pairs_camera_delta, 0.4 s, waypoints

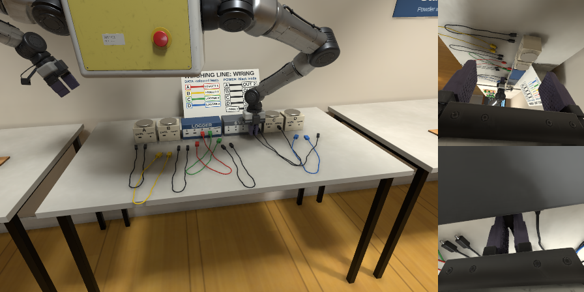R 160 -68 1173, 2 88 47, 99 -9 13, 12. L -571 -219 948, 48 74 47, -15 -46 87, 94. Base. Camera 1270, -2 -88 -47

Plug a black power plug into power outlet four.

R: position x=-1 y=-2 z=+5 grip=-12 | L: position x=+0 y=+0 z=+0 | base forward=+0 left=+0 turn_left=+0.0
